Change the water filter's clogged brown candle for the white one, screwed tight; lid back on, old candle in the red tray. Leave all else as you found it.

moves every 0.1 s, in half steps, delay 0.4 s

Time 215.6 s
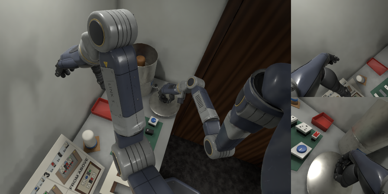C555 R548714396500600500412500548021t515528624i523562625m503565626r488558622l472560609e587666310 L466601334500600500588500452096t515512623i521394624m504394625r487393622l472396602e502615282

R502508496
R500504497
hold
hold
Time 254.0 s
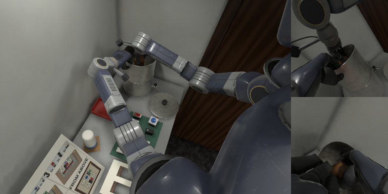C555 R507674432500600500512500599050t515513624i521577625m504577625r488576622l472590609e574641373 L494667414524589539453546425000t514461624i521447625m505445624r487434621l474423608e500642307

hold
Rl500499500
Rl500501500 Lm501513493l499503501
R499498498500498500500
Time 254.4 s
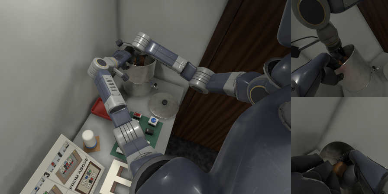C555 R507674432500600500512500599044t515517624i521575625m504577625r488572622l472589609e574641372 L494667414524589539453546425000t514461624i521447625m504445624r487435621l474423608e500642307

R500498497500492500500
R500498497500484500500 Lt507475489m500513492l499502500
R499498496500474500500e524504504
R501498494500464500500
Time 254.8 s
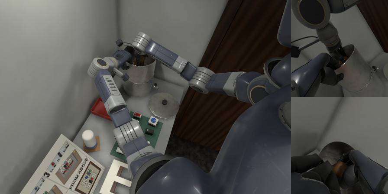C555 R507674432500600500512500599044t515517624i522575625m504577625r488569622l473585610e574641373 L494667414524589539453546425000t514461624i521447625m504445624r487435621l474423609e500642307

R501498494500462500500
R501498494500462500500
R501498494500462500500
R501498494500462500500
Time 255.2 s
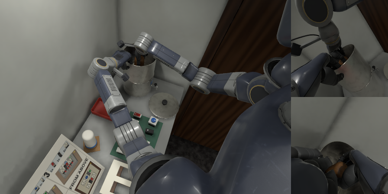C555 R507674432500600500500500600044t516517624i522575626m504577625r488569622l473587610e577642373 L494667414524589540453546425000t515461624i521447625m506445624r487435621l474422609e500642307

R499498493500460500500t501538487
R501498492500460500500
R501498492500462500500
R501498492500462500500m500485496r500497499
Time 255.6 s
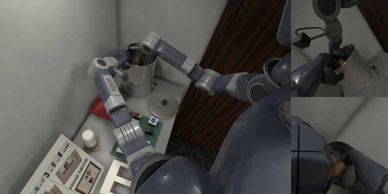C555 R507674431500600500471500596044t517517624i522575626m504577626r488569622l473587610e583644373 L494667414524589540453546425000t515461624i521447625m507445624r487435621l474422609e500642307

R502498493498462501500e520494510
R504498492498462501500
R504498492500462500500
R501498492499462498500
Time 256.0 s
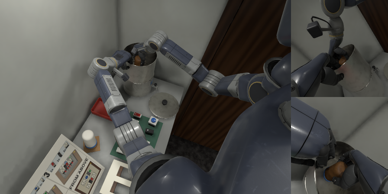C555 R507674431501600501445500583044t516518624i522576626m504577626r488570622l473587610e588645372 L494667414524589540453546425000t515461624i521447625m507445624r487435621l474422609e500643307

R501498492499462498500
R502496493497460500500 Lt508475489m498514492r501503499
R502496493497460500500
R502498493500462500500 Lm500512493
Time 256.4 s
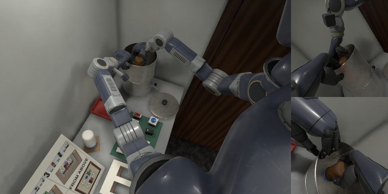C555 R508674430500600501423499564044t515518624i521576626m503578626r487569622l473587610e592644374 L494667414524589540453546425000t515461624i521447625m507445624r487435621l474422609e500643307

R502496493500462500500 Lm504509495l498502500
R504496492499462498500
R502496493499462498500 Lm502511494l498503500
R502496493497462500500 Lm501513493
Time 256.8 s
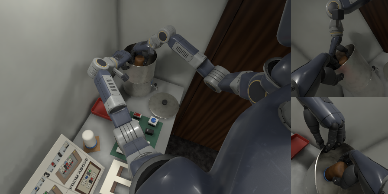C555 R508673430500600500408500539044t515518624i521576626m503578626r487569622l472587610e593642377 L494667414524589539453546425000t514461624i521447625m501445624r487435621l474422609e500643307

R502496493499468498500
R502496493499478498500
R502496493499488498500
hold
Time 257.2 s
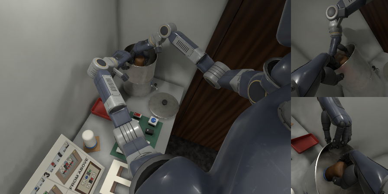C555 R508673430500600501401500512044t515518624i521576626m503578626r487569622l472587610e591638379 L494667414524589539453546425000t515461624i521447625m504444624r488434621l474422609e500643307

hold
Rt502529493i499481496m501488497
Rt500510498i500494499m501496499r500499500
Rt500499500i500501500m500501500r500501500
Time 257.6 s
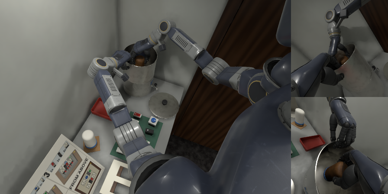C555 R509673430500600501400500494044t515518624i521576626m503578626r487569622l472587610e589635382 L494667414524589539453546425000t515461624i521447625m506445624r488434621l474422608e500643307

Rt500498500i500502500m500502500r500502500l500502499
R501498494t500497500i500503500m500503500r500503500l500504499
Rt500496500i500503500m500503500r500504500l500505498
Rt501489500i500511500m500511500r501513500l500509497
Rt501488500i500511500m500512500r501521499l499512495 Li500507497r499503499l498504500
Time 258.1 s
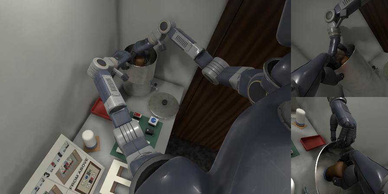C555 R509673430500600500400500494048t514516624i521578626m503579626r487570622l472587610e589635382 L494667414524589540453546425000t515461624i521447625m506445624r488434621l474422608e500643307

Rm501506500r500515499
Rt500496500l499505498
Rt500499500l500499500
Rm500500499l500497501
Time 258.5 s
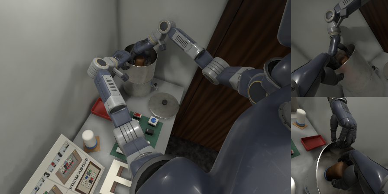C555 R509673429501600500400501494064t515508624i521586626m503588626r488580622l473592608e589635382 L494667414524589540453546425000t515461624i521447625m506445624r488434621l474422608e500642307

Rm500500499l500496502
hold
Rl500497502
R500498497500502500500l501497501
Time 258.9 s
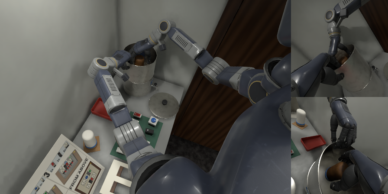C555 R509673429501600500400501494074t515502624i521591626m504591626r487592621l472598605e589635382 L494667414524589540453546425000t516461624i522446625m506445624r488435621l474423608e500642307

R499498498500508500500
R499498498500516500500 Lt506476489m499513492r500503499l499504501
R498498497501526502500e515512493
R499500496501534502500
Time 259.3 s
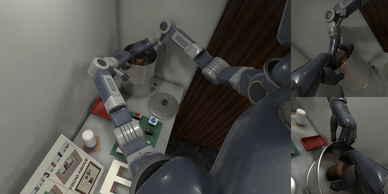C555 R509673429501600500400501494074t515502624i521591626m504591625r487592621l472594607e589635382 L494667414524589540453546425000t516461624i522446625m506445624r488435621l474423608e500642307

R500500497500538500500 Lt507476490m502511494l499503500
R498500497500538500500
R497498500502538499500
R497498500502538499500 Lm500513493
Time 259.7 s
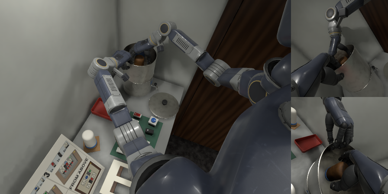C555 R509673429500600500400500509074t515502624i521591626m504591625r487592621l473593608e591637380 L494667414524589540453546425000t515461624i522447625m503445624r488435621l474423609e500643307

R499498498500538500500
R498500497500538500500
R499500498500538500500 Lm502511494
R499500498500538500500
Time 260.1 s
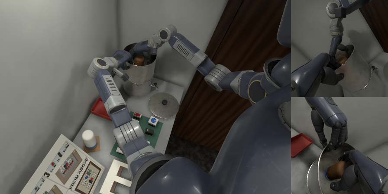C555 R508673430500600500407500538074t515502624i521591626m504591625r487592621l473593608e593641377 L494667414524589539453546425000t516461624i522446625m505444624r488435621l474423609e500643307

R499498498500538500500
R496498498502538499500
R496500498502538499500
R498500497500538500500
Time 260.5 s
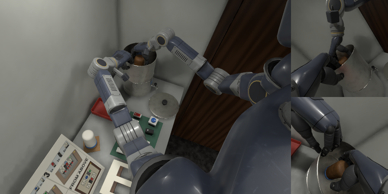C555 R508674430500600500422500563074t515502624i521591626m504591625r487592621l473593608e592644375 L494667414524589539453546425000t515461624i522446625m503444624r488435621l474423609e500642307

R500498500500538500500e483494501
R498498501500538500500
R498498501500538500500
R500500500502538499500
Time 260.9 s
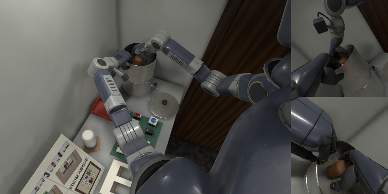C555 R508674430500600500443500582074t515502624i521591626m504591625r487592621l473593608e589645373 L494667414524589539453546425000t516461624i522446625m503444624r488435621l474423609e500642307

R498500501502538499500
R498500501500538500500
R500498500500538500500 Lt506477489m501512493r500503499l498503500
R500498497502536499500
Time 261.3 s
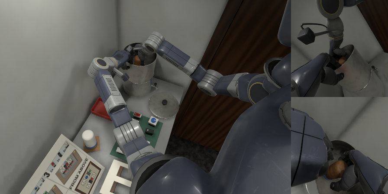C555 R508674431500600500470500595074t515502624i521591626m504591625r487592621l473593608e585645372 L494667414524589539453546425000t516461624i522446625m503444624r488435621l474423609e500642307

R500498497502528499500
R499496498500520500500
R499498498500512500500
R500498497
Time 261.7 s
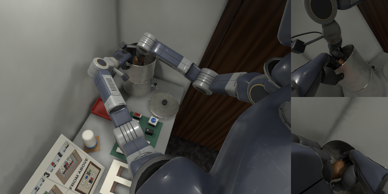C555 R508674432500600500498500600074t515502624i521591626m504591625r487592621l473593608e579643372 L494667414524589539453546425000t515461624i522446625m502445624r488435621l473423609e500642307

hold
hold
hold
hold
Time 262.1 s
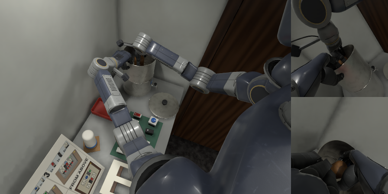C555 R508674432500600500512500599074t515502624i521591626m504591625r487592621l473593608e575641373 L494667414524589539453546425000t515461624i522447625m502445624r487435621l473423608e500642307

R500500497
Lt505477490i498508497
R499500498
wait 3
Rt500505500i500497500m500495500r500494500l500491502
hold
Rt500505500i500496500m500495500r500494500l500492501
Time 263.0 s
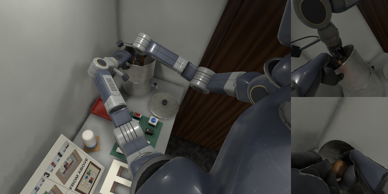C555 R508674432500600500511500599074t515502624i521591626m504591625r487592621l473593608e575641373 L494667414524589539453546425000t515461624i521446625m502445624r487435621l473423609e500642307

Rt500505500i500496500m500495500r500495500l500496500
Rt500505500i500496500m500495500r500495500l500497500
Rt500504500i500496500m500495500r500495500l500496500
Rt500504500i500496500m500495500r500495500l500496500
Rt500504500i500496500m500495500r500495500l500496500
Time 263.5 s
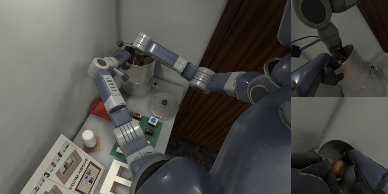C555 R508674432500600500511500599065t515507624i521588626m504586625r487586621l473584610e575641373 L494667414524589539453546425000t515461624i521446625m502445624r487435621l473423609e500642307

Rt500504500i500495500m500495500r500495500l500496500
Rt500504500i500495500m500501500r500495500l500496500
Rt500504500i500500499r500495500l500496500
Rt500501500i500499500m500499500r500499500l500500499 Lm503513493r500503499l498503500
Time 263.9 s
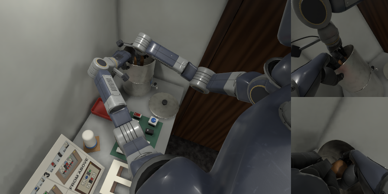C555 R508674432500600500511500599054t515512624i521583626m504580625r487579621l473579609e575641373 L494667414524589539453546425000t515461624i521446625m502445624r487435621l473423609e500642307

Rt501514498i499491499m500494499l500501500
Rt502529493i499482497m500490498
Rt504538487i499477495m500488497
Rt504537488
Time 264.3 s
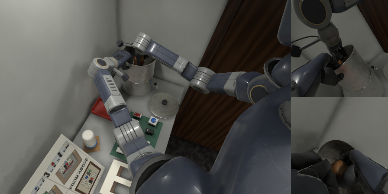C555 R508674432500600500511500599049t515516624i521580626m504579625r487573621l472574609e575641373 L494667414524589539453546425000t515461624i521446625m502445624r487435621l473423609e500642307

Rt504538487i499475495m501486497r500498500l500498500
Rt504537487
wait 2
R500498497500492500500
R500498497500482500500
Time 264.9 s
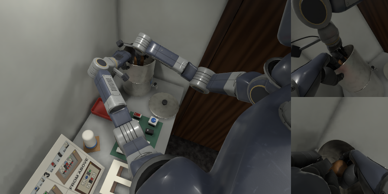C555 R508674432500600500511500599044t515519624i521579625m504578625r487572621l472574609e575641372 L494667414524589539453546425000t515461624i521446625m504445624r487435621l473423608e500642307

R500498497500472500500e523504507
R500496497500466500500
R501496494500462500500
R499496493500462500500
R499498493498462501500 Lt504477490l499504500
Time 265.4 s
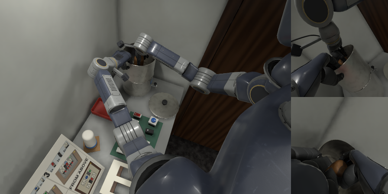C555 R508674432500600500505500600044t516520624i521580626m504578626r487571621l472573609e576642372 L494667414524589539453546425000t515461624i521446625m504445624r487435620l473423608e500642307

R499498493498462501500
R498496491500462500500
R497496492500460500500
R498496491497460500500t502536488i500473494m501485496
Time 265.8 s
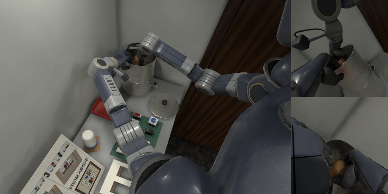C555 R508674431501600501478499598044t516520624i521580626m504578626r487571621l472573609e583644373 L494667414524589539453546425000t515461624i521446625m504445624r487435620l473423608e500643307

R500496490497462500500
R500496490498462501500
R500496490500460500500
R500496490499460498500e512486516
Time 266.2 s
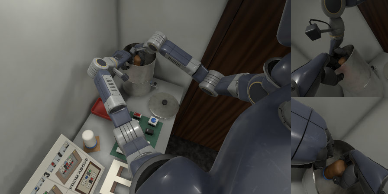C555 R508674431500600501451499587044t515520624i521580626m504578626r487571621l472573609e588645372 L494667414524589539453546425000t515461624i521447625m504445624r487435620l473424608e500643307

R499494488497460500500
R500494490497462500500
R499496488497462500500t507535488
R499496488497460500500 Li500506498m500511494
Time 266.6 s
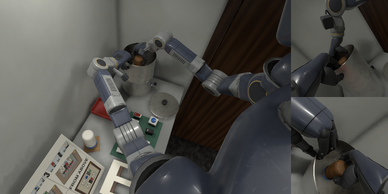C555 R508674431500600501428499570044t513521624i522580626m504579626r487571621l472573609e591645373 L494667414524589539453546425000t515461624i521447625m504445624r487435620l473424608e500643307

R500496487497460500500
R500496487499460498500
R499496486499460498500t508536488
R500496487497460500500
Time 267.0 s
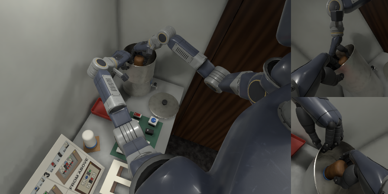C555 R508674431500600501411500546044t512521624i522580626m504579626r487571621l472573609e593642376 L494667414524589539453546425000t515462624i520447625m504446624r487435620l473424608e500643307

R500496487497462500500
R500496487497468500500t509536487m501484495
R500496487499476498500
hold
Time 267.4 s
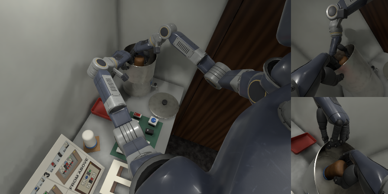C555 R509673431500600501402500519044t512520624i522580626m504579626r487571621l472573609e592639379 L494667414524589539453546425000t515462624i521448625m503446624r487435620l473424608e500643307

hold
R499496486497498500500
hold
hold
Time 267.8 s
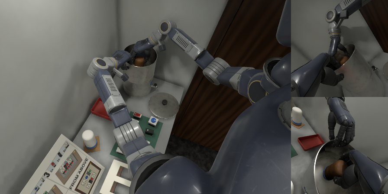C555 R509674431500600501400500496044t513520624i521580626m504579626r487571621l472573609e590635382 L494667414524589539452546425000t514462624i521448625m503445624r487435621l473423608e500643307

Rt509537487
hold
hold
hold
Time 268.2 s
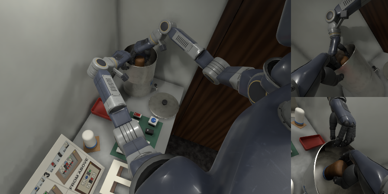C555 R509674430499600501400500494044t513520624i521579626m504578625r487571621l472573609e590635382 L494667414524589539452546425001t514462624i521448625m503445624r487435621l473423608e500643307

R497494490t506525494i499483497m500490498 Lt506474489i500504498l498504501
Rt501506500i500496500m500498500
Rt500499500i500501500m500501500r500501500l500501500
Rt500498500i500503500m501503500r500503500l500503500
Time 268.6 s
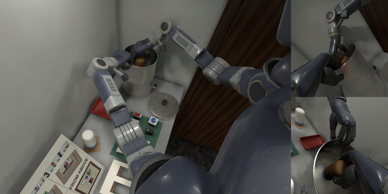C555 R509674430500600501400500494044t514520624i521579626m504578625r487571621l472573609e590635382 L494666413524589539452546425001t514463624i521448625m503445624r487434621l473423608e500643307

Rt501498500i500504500m501504500r500504500l500504500 Lt506475490i499504499m502512493l498503500
R499498496499500498500t502495500i500505500m500505500r500507500l500507500
Rt501486499i500512499m500512499r500516500l501513500 Li499506498r500505498
Ri500510500r500515500l501513499
R500500497t500492500i500504500m500504500
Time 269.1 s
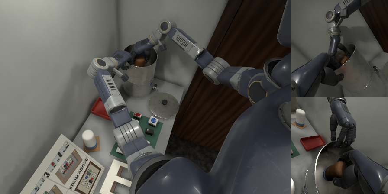C555 R509673430500600501400500494050t513516625i521581626m503580626r487573621l472574609e590635382 L494667414524589539452546425001t514462624i521448624m503445624r487434621l473422609e500643307

Ri500498500l500504499
Rt501500500
hold
hold
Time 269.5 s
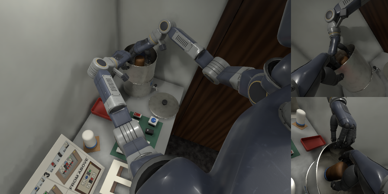C555 R509673429500600500400500494074t514504624i521593626m504592625r487589621l473590609e590635382 L494667414524589539453546425001t515462624i521447625m505445624r487434621l473422609e500642307

hold
R499498498500508500500
R499498498500518500500
R499500498500526500500
R499500498500534500500e514514492
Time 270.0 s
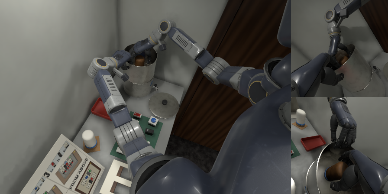C555 R509673429500600500400500494073t515503624i521590626m504591626r487591621l473592608e590635382 L494667414524589539453546425001t515462624i521447625m505445624r487434621l473422609e500642307

R497498500502538499500
R497500500502538499500
R499500498500538500500
R499498498501538502500
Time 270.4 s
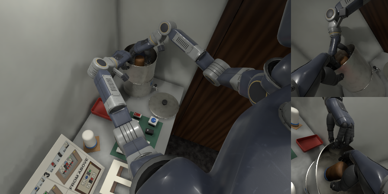C555 R509673429500600500400500506073t515503624i521590626m504591626r487591621l473592608e591637380 L494667414524589539453546425001t515462624i521447625m505445624r487434621l473422609e500642307

R497498500500538500500 Ll499504500
R497500500500538500500
R496498498500538500500
R498498497502538499500
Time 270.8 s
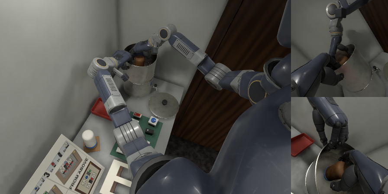C555 R508673430501600500406501534073t515503624i521590626m504591626r487591621l473592608e593641378 L494667414524589539453546425001t515462624i521447625m505445624r487434621l473422609e500643307

R499498498502538499500
R499500498500538500500
R498500501500538500500
R497500500500538500500
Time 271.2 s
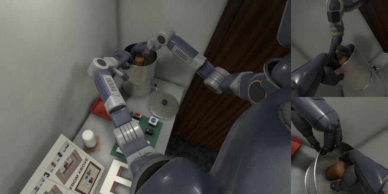C555 R508673430500600500420500560073t515503624i521590626m504591626r487591621l473592608e593643375 L494667414524589539453546425001t515462624i521447625m505445624r487434621l473423608e500643307

R500498500500538500500e481494502
R500498500500538500500
R500498500502538499500
R499498498502538499500
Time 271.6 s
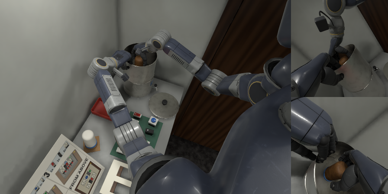C555 R508673430500600500440500580073t515503624i521590626m504591626r487591621l473592608e590645373 L494667414524589539453546425001t515462624i521447625m505445624r487434621l473423608e500643307

R497498500500538500500
R497500500500538500500
R500500500500536500500
R500500500500536500500
